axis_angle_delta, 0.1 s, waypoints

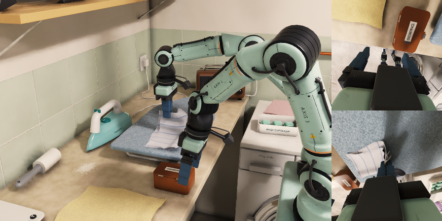R 521 -177 148, 0 -7 -100, -2 -100 7, 7. L 340 119 103, 17 1 -99, 0 -100 -1, 94. Camera 64 986 654, 35 -86 -37, -93 -37 -1

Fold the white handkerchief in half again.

right position: 0.3 6.8 0.3; rotation: -1.00 0.02 0.05 13.6; gripper: 0.5
left position: 0.0 0.0 0.0
